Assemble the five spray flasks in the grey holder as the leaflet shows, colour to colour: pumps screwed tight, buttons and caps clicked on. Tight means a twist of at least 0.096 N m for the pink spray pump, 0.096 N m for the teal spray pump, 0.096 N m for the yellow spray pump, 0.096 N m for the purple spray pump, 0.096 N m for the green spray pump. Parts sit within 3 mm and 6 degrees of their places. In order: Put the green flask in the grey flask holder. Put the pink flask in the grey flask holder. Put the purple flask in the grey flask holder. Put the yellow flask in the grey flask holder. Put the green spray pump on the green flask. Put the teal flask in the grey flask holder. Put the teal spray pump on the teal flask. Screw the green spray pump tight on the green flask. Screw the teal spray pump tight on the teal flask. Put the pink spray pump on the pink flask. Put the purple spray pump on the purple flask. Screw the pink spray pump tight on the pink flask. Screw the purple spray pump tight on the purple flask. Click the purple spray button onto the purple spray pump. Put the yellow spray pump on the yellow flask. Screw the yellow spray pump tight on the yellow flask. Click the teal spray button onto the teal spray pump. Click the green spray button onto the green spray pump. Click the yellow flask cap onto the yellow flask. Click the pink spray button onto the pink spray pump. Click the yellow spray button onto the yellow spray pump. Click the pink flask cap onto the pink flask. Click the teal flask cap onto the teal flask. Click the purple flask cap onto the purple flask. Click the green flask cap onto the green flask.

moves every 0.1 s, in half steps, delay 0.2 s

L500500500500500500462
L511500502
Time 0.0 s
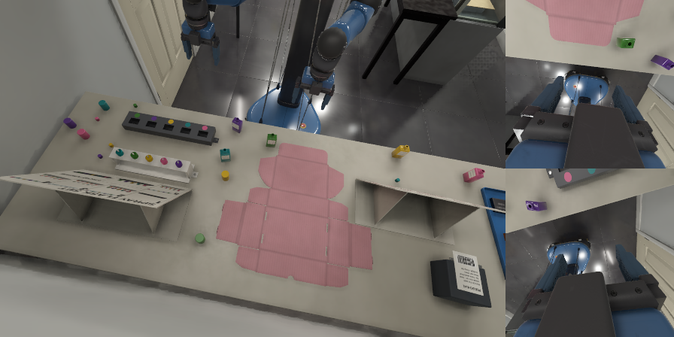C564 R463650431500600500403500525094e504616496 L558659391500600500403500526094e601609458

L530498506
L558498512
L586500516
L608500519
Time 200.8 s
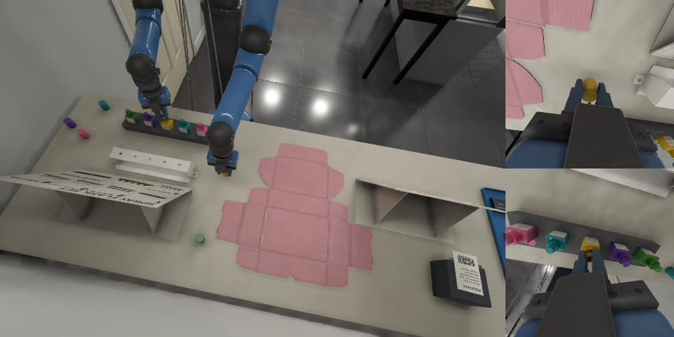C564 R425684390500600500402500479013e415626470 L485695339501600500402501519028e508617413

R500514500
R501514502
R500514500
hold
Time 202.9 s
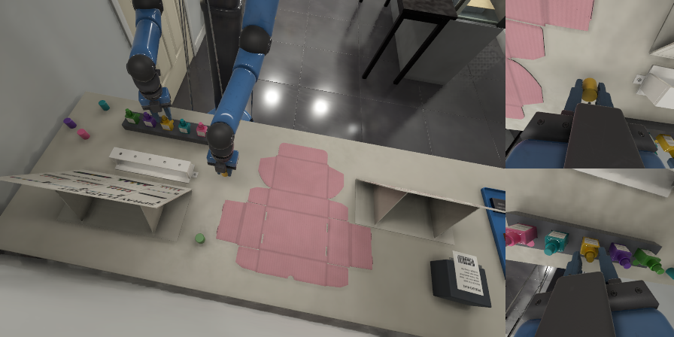C564 R425685390500600500402500479034e415626470 L485695339501600500402501519028e508617413

hold
R494478500
R482460498500502500516
R453458495500504500500
R419468490500504500500
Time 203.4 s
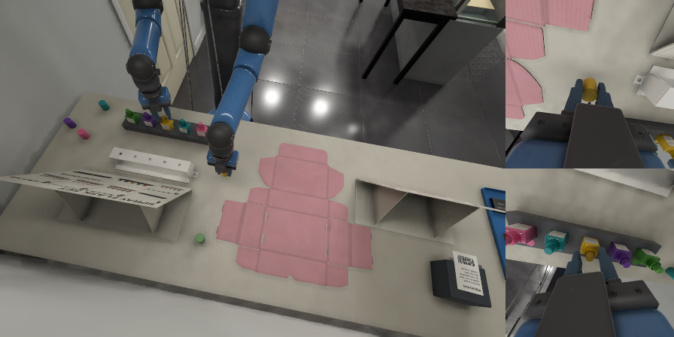C564 R424682390500600500402500479034e415626470 L485695339501600500402501519028e508617413

R392488488500504500500
R377508485500506500500
R370520486500506500500
R370522486501506502500
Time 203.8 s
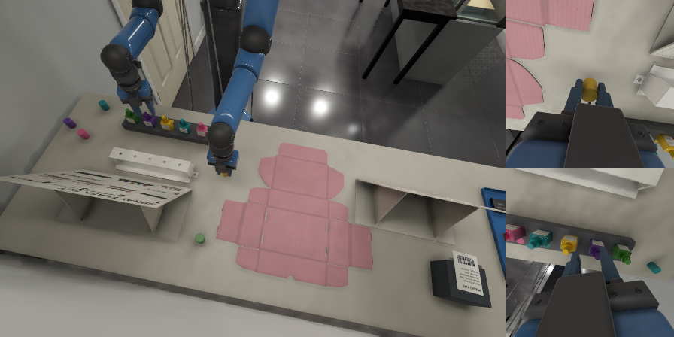C564 R405677388501600500402501482050e414626466 L485695339501600500402501519028e508617413

R373522487501506502500
R373522487499506503500
R370522486499506503500
R373522487501506502500
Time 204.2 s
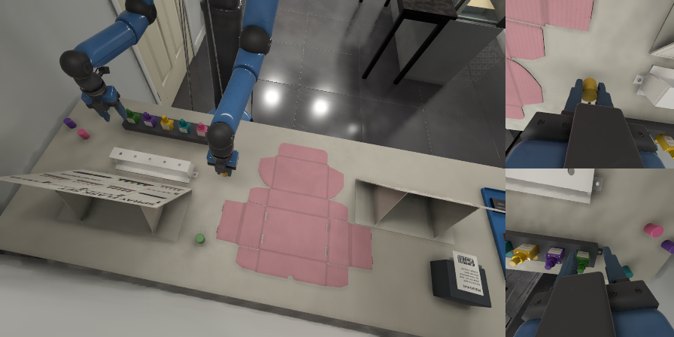C564 R377682385502600500401502487050e408625457 L485695339501600500402501519028e508617413

R379524486501506502500
R392526488501506502500
R424526493
R458524497499502503500
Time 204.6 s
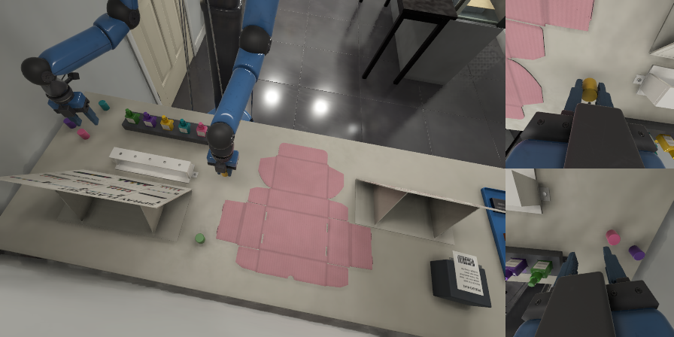C564 R350687383501600500400501491050e395620446 L485695339501600500402501519028e508617413

R482516498
hold
hold
hold
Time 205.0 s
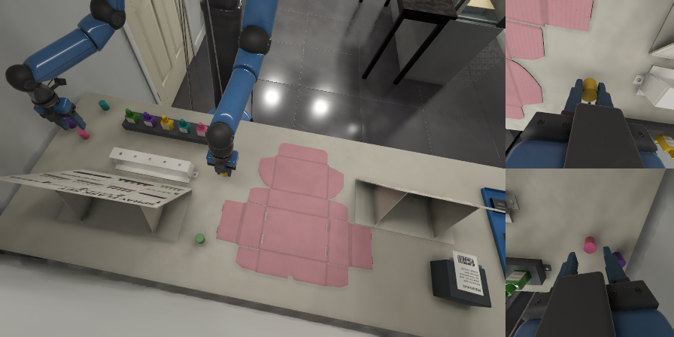C564 R342691382501600500400501493050e391619443 L485695339501600500402501519028e508617413

hold
hold
hold
R501518502
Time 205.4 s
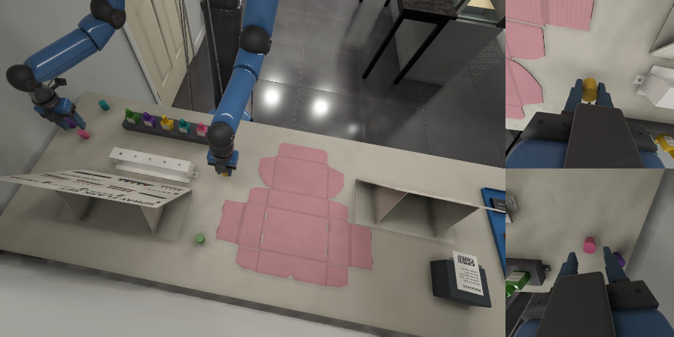C564 R342691382500600500400500493050e391619443 L485695339501600500402501519028e508617413

R503536501
R503546501
R500550500
R500542500
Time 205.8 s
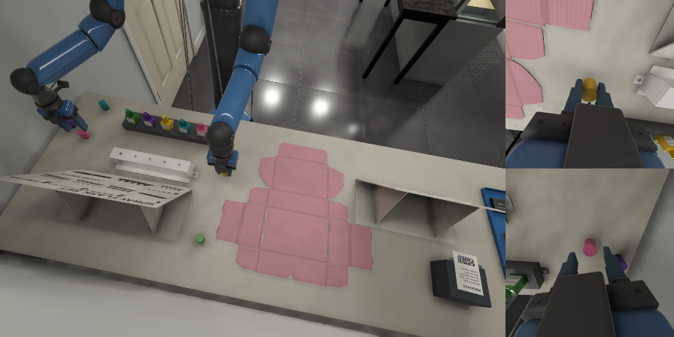C564 R342697382501600500400501493050e390618442 L485695339501600500402501519028e508617413

R500526500
R500512500
hold
hold
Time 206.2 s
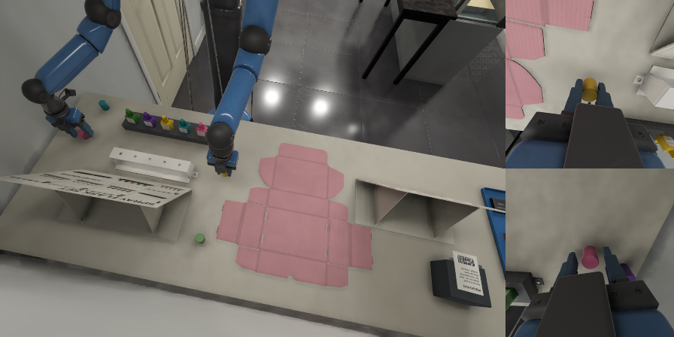C564 R342705382501600500400501493050e389617440 L485695339501600500402501519028e508617413

R500498500500500500469
hold
R500500500
hold
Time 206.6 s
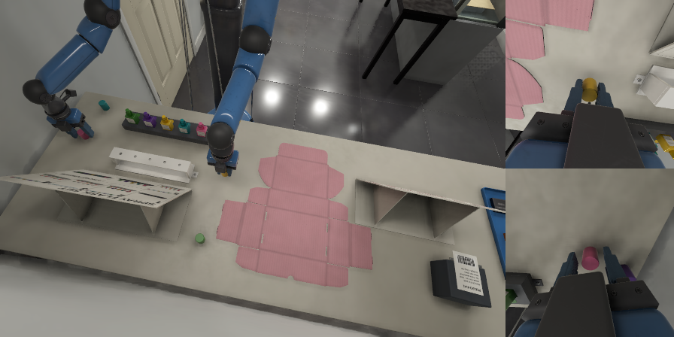C564 R342705382501600500400501493050e389617440 L485695339501600500402501519028e508617413

hold
hold
R501496502
R500480500
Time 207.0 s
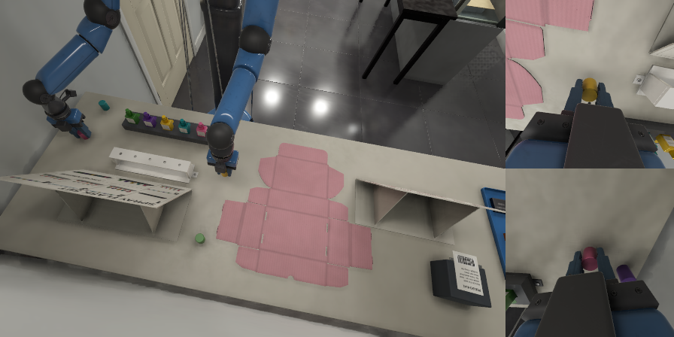C564 R342705382501600500400501493028e389617440 L485695339501600500402501519028e508617413

R500462500
R500454500
R501458502
R500474500
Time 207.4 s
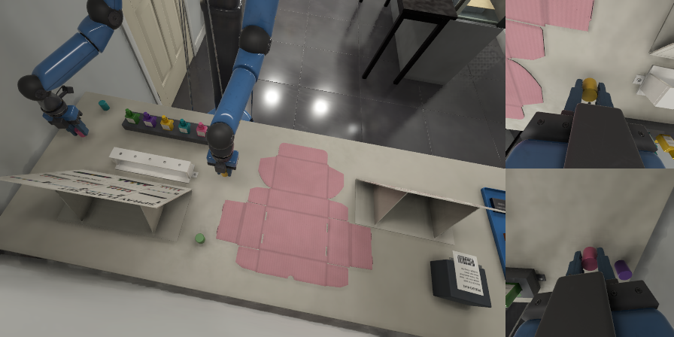C564 R342698382500600500400500493028e391618442 L485695339501600500402501519028e508617413

hold
hold
hold
R504480500
